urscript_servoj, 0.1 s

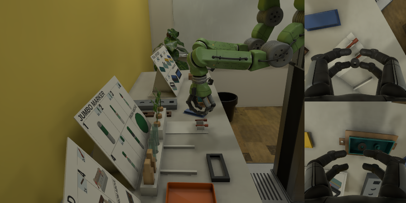R joints -9 -15 27 89 138 121 51, 430 -140 62, 7 1 -100, -11 99 0, 35, tips 18 -26 131, 18 25 131, -18 25 130, -18 -25 130. L joints 5 -19 52 65 139 125 88, 442 219 76, -4 -4 -100, -73 69 0, 17, tips 18 17 130, 18 -16 130, -18 -18 132, -18 18 132. Torso joints 817. Base. Camera 525 1158 526, 13 -92 -38, -99 -11 -8
servoj([-0.1650, -0.2540, 0.4742, 1.5618, 2.4117, 2.1179, 0.8975]) # right
rq_move(184) # right
set_thumb([0.018, -0.026, 0.131]) # right
set_index([0.018, 0.025, 0.131]) # right
set_middle([-0.018, 0.025, 0.130]) # right
set_ring([-0.018, -0.025, 0.130]) # right
servoj([0.0858, -0.3361, 0.9059, 1.1348, 2.4173, 2.1818, 1.5410]) # left
rq_move(221) # left
set_thumb([0.018, 0.017, 0.130]) # left
set_index([0.018, -0.016, 0.130]) # left
set_middle([-0.018, -0.018, 0.132]) # left
set_ring([-0.018, 0.018, 0.132]) # left
set_torso([0.817])
set_base([0.000, 0.000, 0.0000])

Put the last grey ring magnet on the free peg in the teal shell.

servoj([-0.0189, -0.3039, 0.5557, 1.5535, 2.3874, 2.1883, 0.4249]) # right
rq_move(183) # right
set_index([0.018, 0.026, 0.131]) # right
servoj([-0.0674, -0.3584, 0.9097, 1.1603, 2.4138, 2.2011, 1.5444]) # left
rq_move(222) # left
set_thumb([0.018, 0.017, 0.131]) # left
set_middle([-0.018, -0.012, 0.129]) # left
set_ring([-0.018, 0.013, 0.130]) # left
set_base([0.000, 0.000, 0.0001])
